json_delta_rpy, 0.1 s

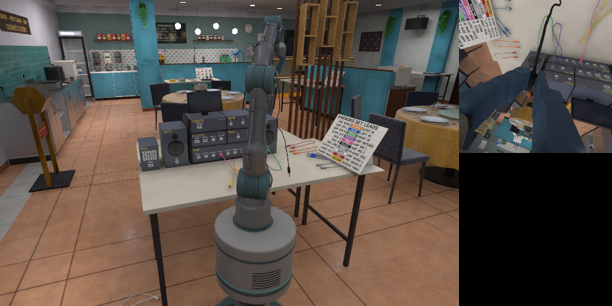R 473 -233 1381, 39 -22 -89, 14 97 -17, 10. Base. Camera -931 313 1511, 91 -20 -36, -22 -98 -1

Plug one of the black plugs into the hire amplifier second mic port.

{"arm": {"position": {"x": -0.3, "y": -0.1, "z": 0.6}, "grip": 0.00}}
